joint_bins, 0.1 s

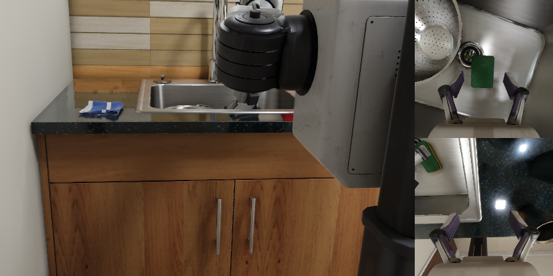R joints 129 -17 66 12 -63 8, 660 -98 259, 0 0 -100, 0 -100 0, 96. L joints 105 -14 50 -15 -34 42, 785 124 95, 39 11 -91, 27 -96 0, 80. Torso joints 620. Camera -614 392 469, 95 -11 -30, -11 -99 3

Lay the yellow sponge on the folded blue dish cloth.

128 128 128 128 128 128 255 122 129 123 125 129 130 213 128
